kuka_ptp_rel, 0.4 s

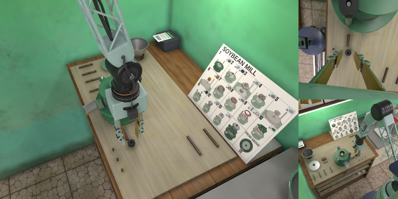R joints -5 41 127 1 13 -84, 635 54 76, 0 0 -100, 100 -3 0, 51. Torso joints 230. Base. Camera 463 -462 835, 31 62 -72, 90 -44 0

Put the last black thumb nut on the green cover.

PTP_REL {A1 0.02, A2 2.39, A3 -0.27, A4 -1.83, A5 -1.90, A6 1.20}
